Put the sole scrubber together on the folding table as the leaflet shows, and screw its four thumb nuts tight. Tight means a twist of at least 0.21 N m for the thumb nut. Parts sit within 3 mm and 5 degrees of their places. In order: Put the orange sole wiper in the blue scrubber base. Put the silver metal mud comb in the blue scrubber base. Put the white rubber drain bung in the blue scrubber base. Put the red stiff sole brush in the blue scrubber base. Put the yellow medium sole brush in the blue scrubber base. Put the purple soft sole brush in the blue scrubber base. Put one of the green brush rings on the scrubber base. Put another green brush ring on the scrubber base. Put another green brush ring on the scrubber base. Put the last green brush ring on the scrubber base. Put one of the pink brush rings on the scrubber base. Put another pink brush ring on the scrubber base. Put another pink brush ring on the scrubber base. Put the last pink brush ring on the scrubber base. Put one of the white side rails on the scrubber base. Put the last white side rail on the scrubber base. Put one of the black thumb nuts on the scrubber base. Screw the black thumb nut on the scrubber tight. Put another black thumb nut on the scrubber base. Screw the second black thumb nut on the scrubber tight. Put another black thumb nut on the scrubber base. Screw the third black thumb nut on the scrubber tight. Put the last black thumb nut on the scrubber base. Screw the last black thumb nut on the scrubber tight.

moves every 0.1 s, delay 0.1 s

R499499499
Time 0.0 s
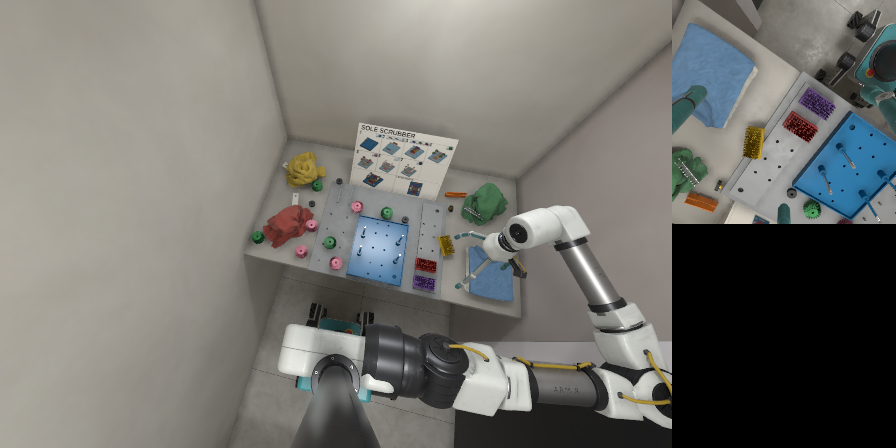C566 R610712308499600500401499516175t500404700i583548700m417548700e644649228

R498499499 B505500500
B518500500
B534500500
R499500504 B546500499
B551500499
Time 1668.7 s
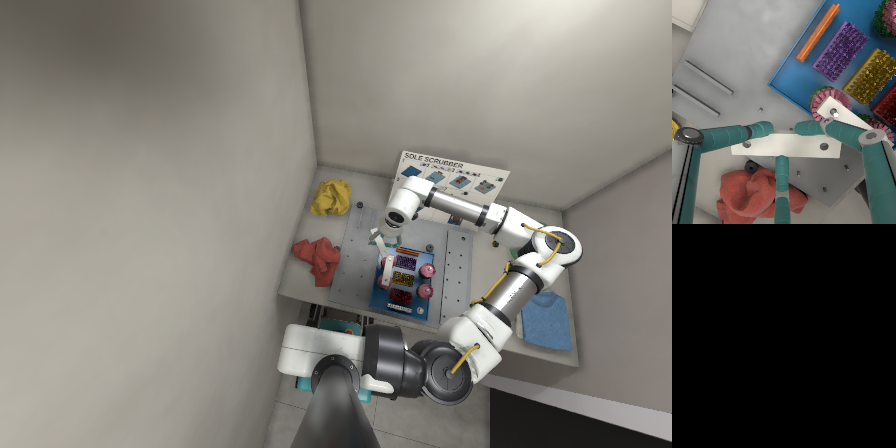C566 R546739337497600502482501402031t500480699i517510699m476512701e624649298

R543497469499521501500
R542497469499521501500
R541497468500521501500
R541498468500521501500
R541498468500521501500
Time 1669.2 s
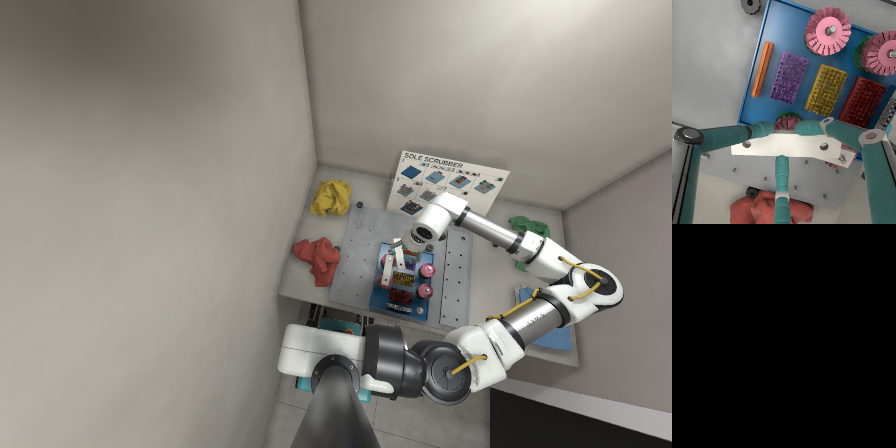C566 R563738324495600503454500411031t500480699i517510699m476512701e637650276

R542500468500520501500
R543503467500518501500
R540506468500513500500
R535509469499508500500
R529511474
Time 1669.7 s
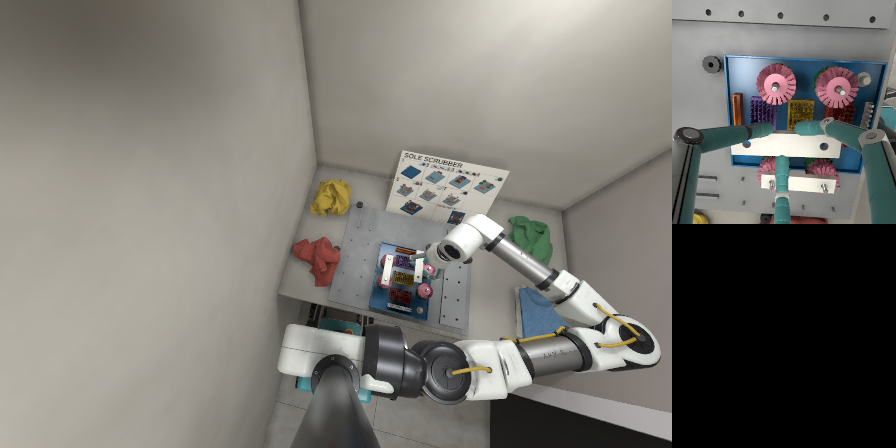C566 R581740311494600505433499426031t500480699i517510699m476512701e644652245

R523511479e501507455
R518509484
R513506487
R507503492
R503501495
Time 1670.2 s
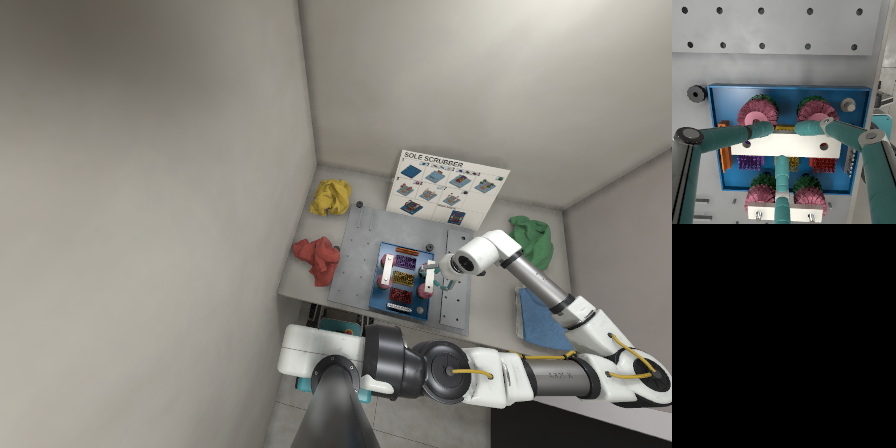C566 R589742304494600504432499427031t500480699i517510699m476512701e644653233

hold
hold
hold
R498502500
R498504500
R498506500
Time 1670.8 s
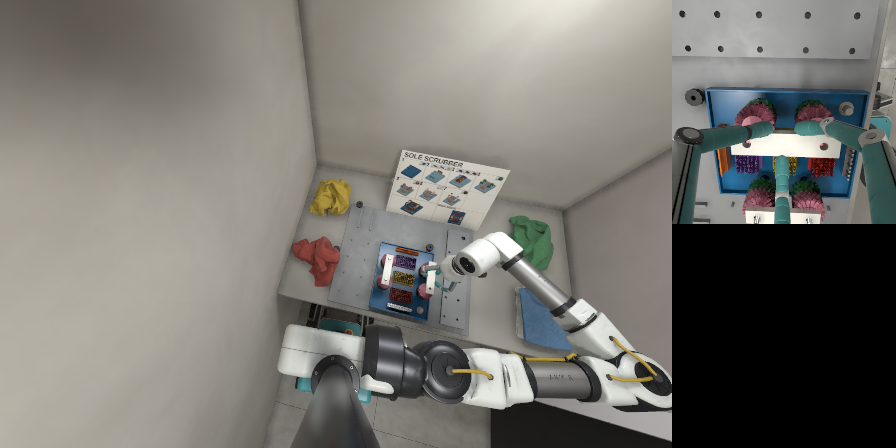C566 R589743303494600504432499427031t500480699i517510699m476512701e644653232

R498506500501500500500
R498506500
R498505500
hold
hold
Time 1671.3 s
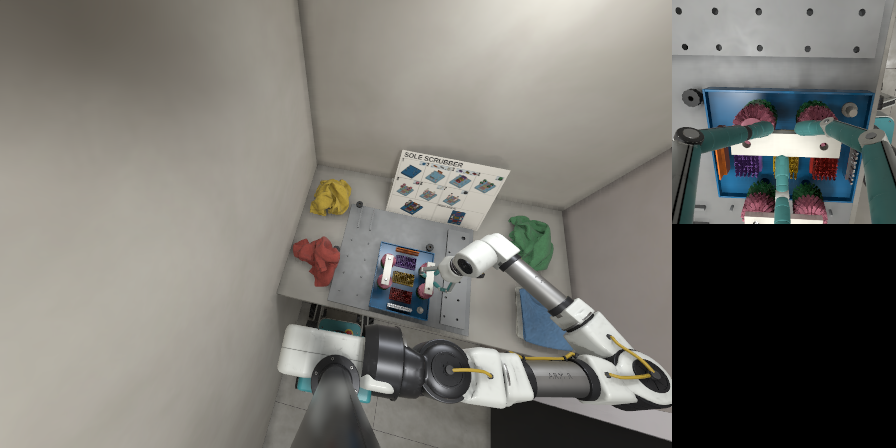C566 R589746304494600504432499427031t500480699i517510699m476512701e644654232

R499499499
hold
R499499499
hold
R499499499
R500499499
R500500499
